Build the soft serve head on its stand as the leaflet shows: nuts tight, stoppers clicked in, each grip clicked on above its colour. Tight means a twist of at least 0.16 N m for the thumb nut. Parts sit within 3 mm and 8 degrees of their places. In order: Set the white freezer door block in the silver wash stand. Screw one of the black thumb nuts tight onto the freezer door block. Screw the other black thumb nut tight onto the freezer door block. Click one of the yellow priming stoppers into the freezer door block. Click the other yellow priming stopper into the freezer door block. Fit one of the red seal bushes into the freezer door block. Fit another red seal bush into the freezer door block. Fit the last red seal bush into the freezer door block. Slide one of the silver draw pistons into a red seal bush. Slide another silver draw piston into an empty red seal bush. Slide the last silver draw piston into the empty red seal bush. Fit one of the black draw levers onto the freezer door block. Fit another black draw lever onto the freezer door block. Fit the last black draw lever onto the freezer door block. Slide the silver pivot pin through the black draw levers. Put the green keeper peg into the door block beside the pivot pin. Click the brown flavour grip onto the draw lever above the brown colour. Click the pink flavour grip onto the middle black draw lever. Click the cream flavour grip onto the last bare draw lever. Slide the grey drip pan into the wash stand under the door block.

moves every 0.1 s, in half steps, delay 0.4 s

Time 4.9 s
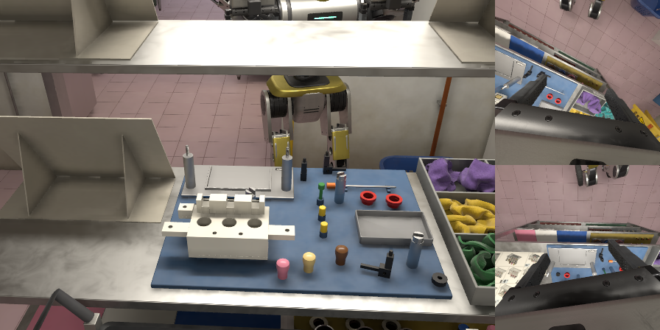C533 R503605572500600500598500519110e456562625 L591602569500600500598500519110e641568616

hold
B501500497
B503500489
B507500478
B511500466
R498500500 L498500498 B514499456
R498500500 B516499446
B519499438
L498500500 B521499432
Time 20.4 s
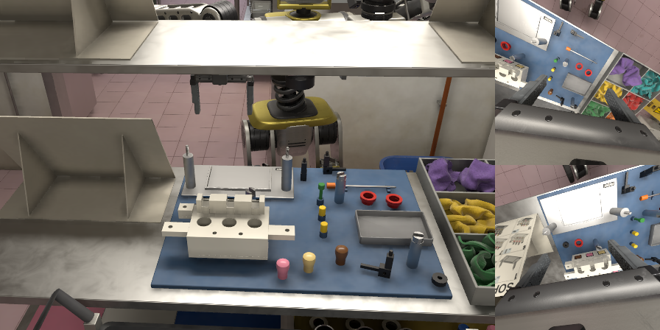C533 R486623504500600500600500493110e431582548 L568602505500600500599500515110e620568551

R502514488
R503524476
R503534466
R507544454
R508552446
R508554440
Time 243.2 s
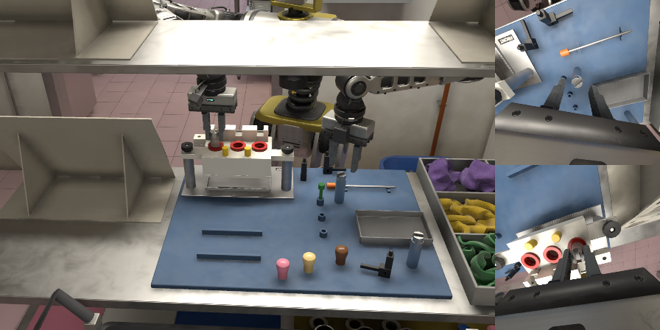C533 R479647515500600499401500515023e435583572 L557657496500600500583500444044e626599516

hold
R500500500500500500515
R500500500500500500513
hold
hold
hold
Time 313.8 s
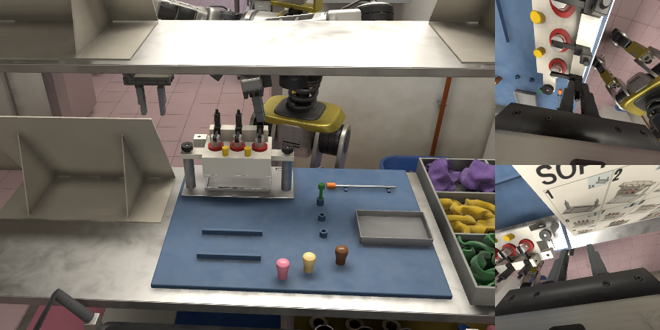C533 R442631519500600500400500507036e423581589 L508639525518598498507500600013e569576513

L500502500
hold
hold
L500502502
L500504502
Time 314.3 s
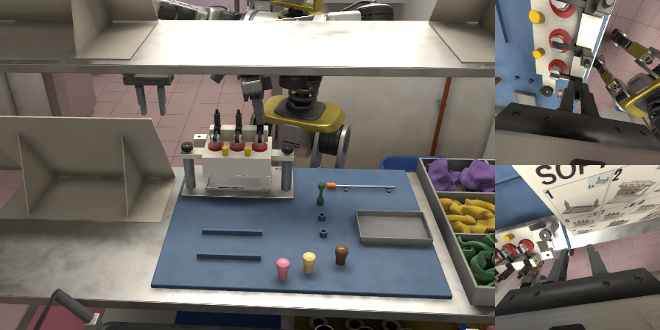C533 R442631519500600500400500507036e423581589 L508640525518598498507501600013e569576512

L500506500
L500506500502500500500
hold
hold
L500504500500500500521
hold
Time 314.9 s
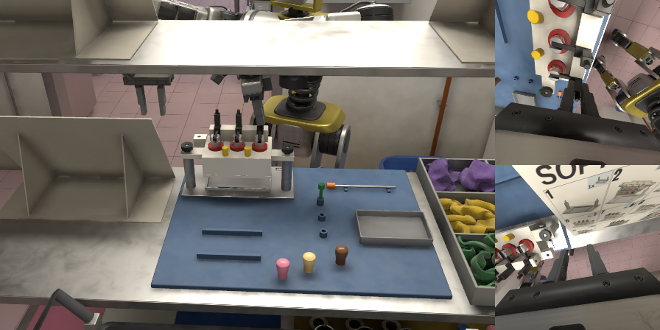C533 R442631519500600500400500507036e423581589 L508641525518598498507500600013e569577512

hold
hold
hold
hold
L498492500
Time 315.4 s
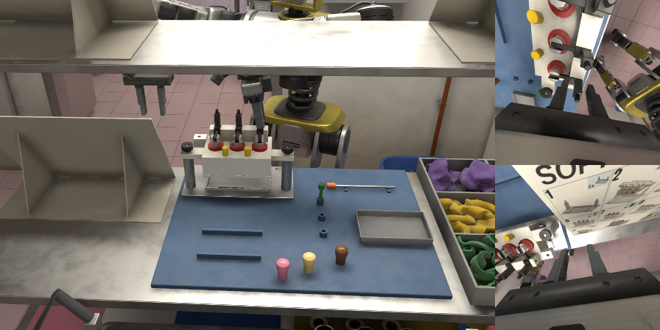C533 R442631519500600500400500507036e423581589 L508642525517598499507500600034e569577512

L498480500
L496466500
L494458500
L496454500
L502458498500500502500
L518472495500500504500
L536488489500500508500
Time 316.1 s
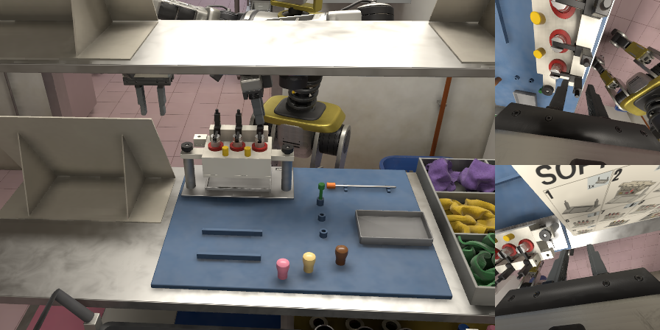C533 R442631519500600500400500507036e423581589 L508638525517598499507500600034e569576512

L557500482502500512500e578500491
L569504478502500514500
L577504476502500514500
L579504475502500514500
L579504475501500516500
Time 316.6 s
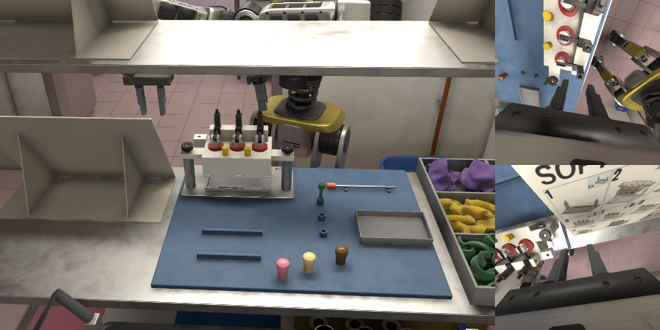C533 R442631519500600500400500507036e423581589 L511629524514599499507500600034e575573513

L579506477501500516500
L579506479501500516500
L579508479502500514500
L577518476502500514500e597546539
L571532478502500514500
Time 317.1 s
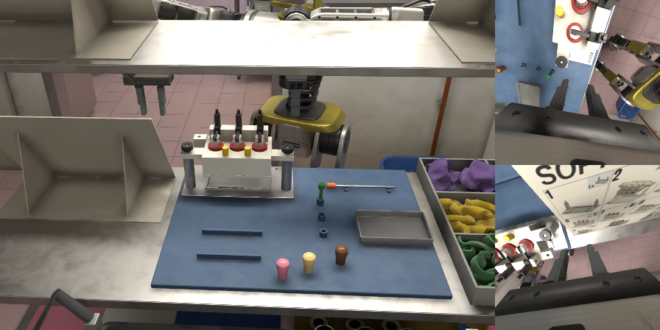C533 R442631519500600500400500507036e423581589 L533630517498600500507500600034e609580513

L551554484500500510500
L530574491500500506500
L512578494
L502574498
L498574500
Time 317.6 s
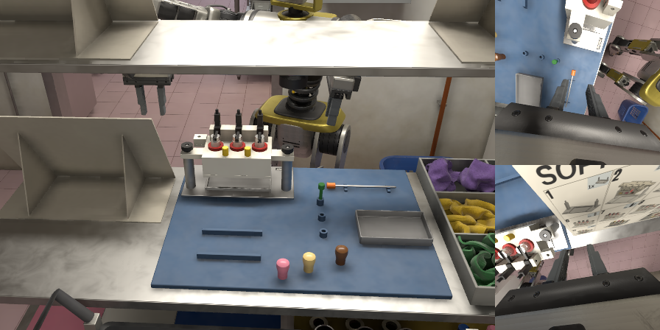C533 R442631519500600500400500507036e423581589 L551634511485599501507500600034e630591521

L496574500
L494574500e492514492
L492572500e488510488
L492564500
L494556500
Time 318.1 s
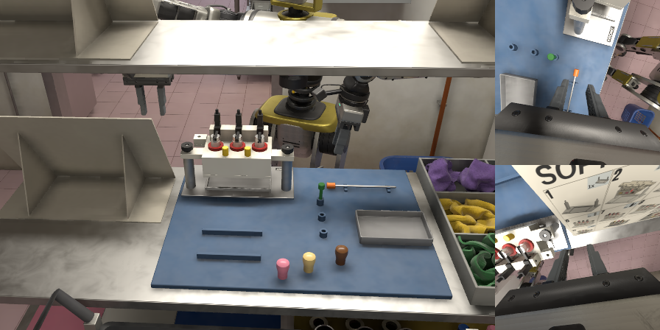C533 R442631519500600500400500507036e423581589 L555654510483598501507500600034e635600523

L498540500
L498524498
hold
hold
hold
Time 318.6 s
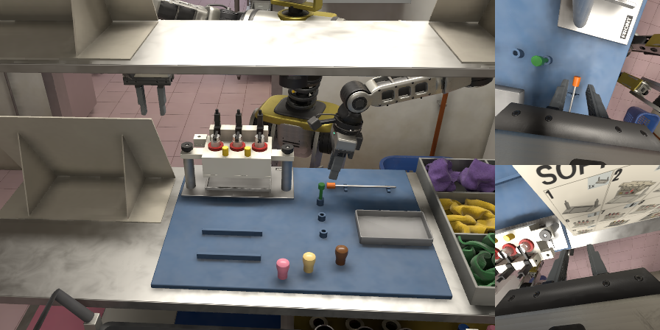C533 R442631519500600500400500507036e423581589 L553674510483599502507500600034e632604520

L500506502
L498514502
L498522502
L498524500
L498522502
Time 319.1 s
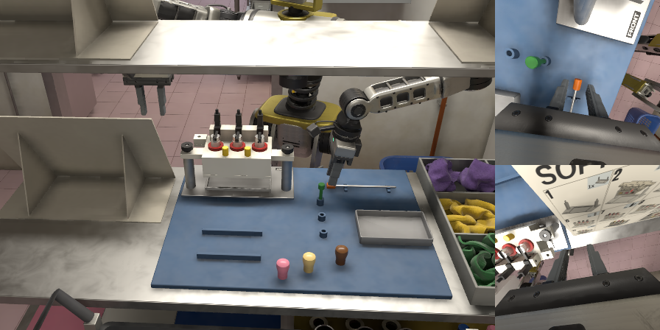C533 R442631519500600500400500507036e423581589 L553676510483598501507500600034e632605519

L498518502
L500510502
hold
hold
L500500498500500500466
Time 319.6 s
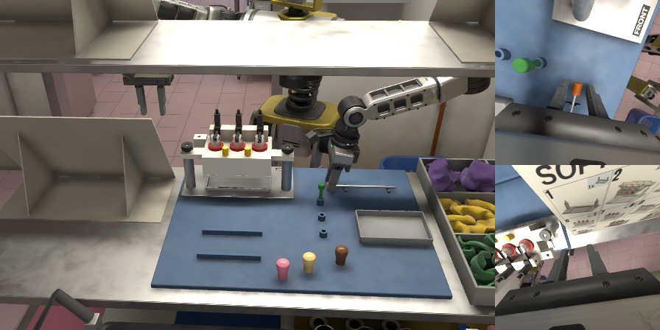C533 R442631519500600500400500507036e423581589 L552682510483598501507500600034e631607518

L500500496
L500500496
hold
hold
hold
hold
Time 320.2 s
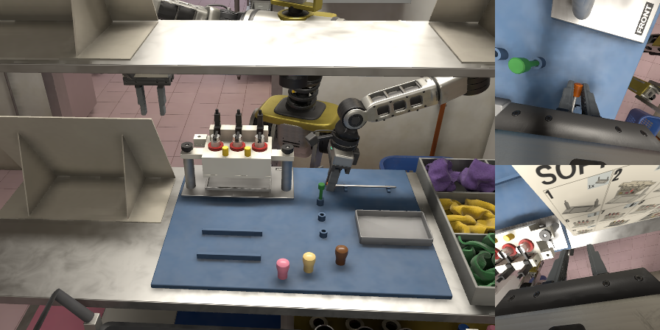C533 R442631519500600500400500507036e423581589 L553682510483598501507500600015e631607518

R502502504500502498500 L500492500
R502504512498504496500 L500482500
R505510522496508492500 L500470500
R507514532496512488500 L500462500500500500500
R507518538497516484500 L500454500
R507518542495518482500 L500450502
R507520542495518482500 L500446500e504478506
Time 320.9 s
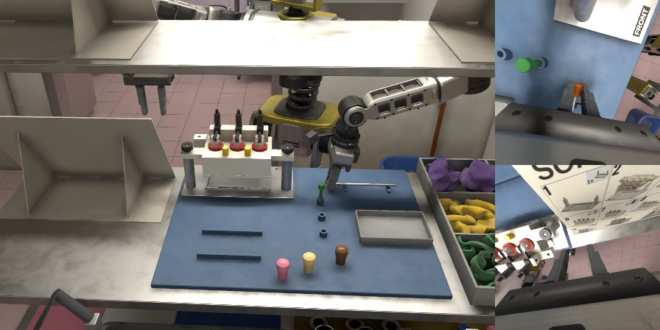C533 R442631521502600499400502509036e422581590 L553680510483598501507500600014e631607518

R505520540497516482500 L500440498e504476506
R505520540499516482500 L502430496e504478508
R507516542499518482500 L502422496e504478508
R509514542499518480500 L502416496e502476506
R509514542499516480500 L502414496e498474504
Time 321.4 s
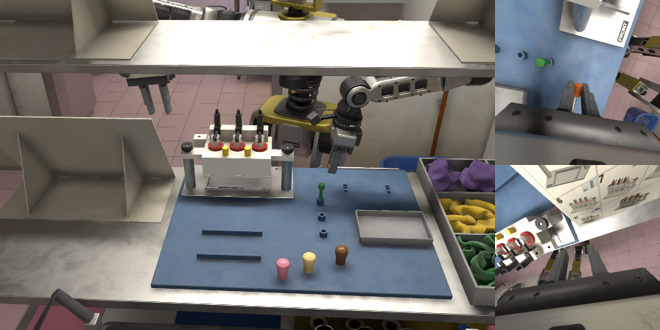C533 R444637532518598493405519525036e414588605 L553665510482598501507500600014e633601521

R509518542499516480500 L500416494e494472502
R509518544499516480500 L498418494e492472500
R507514540501514482500 L496424496
R507512536503512484500 L498436496
R505510526500510488500 L500456496
